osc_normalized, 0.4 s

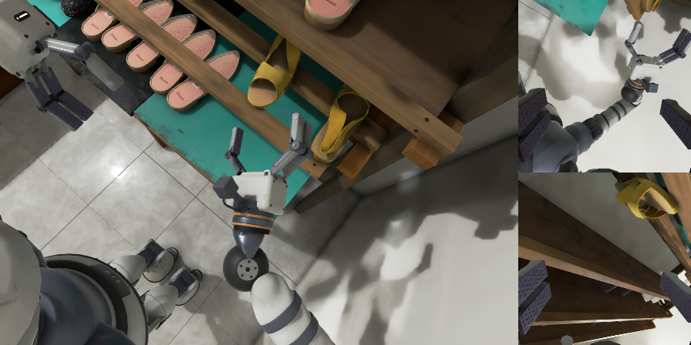R 479 -65 291, 85 52 4, -37 66 -66, 120. L 318 128 335, 6 -81 -58, 50 -48 72, 120. Camera 296 -158 726, 24 11 -96, 64 -76 7

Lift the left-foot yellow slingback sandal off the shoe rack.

[0.075, 0.051, -0.080, -0.145, -0.384, 0.160, -1.00, 0.092, -0.004, -0.044, 0.016, -0.370, -0.272, -1.00]
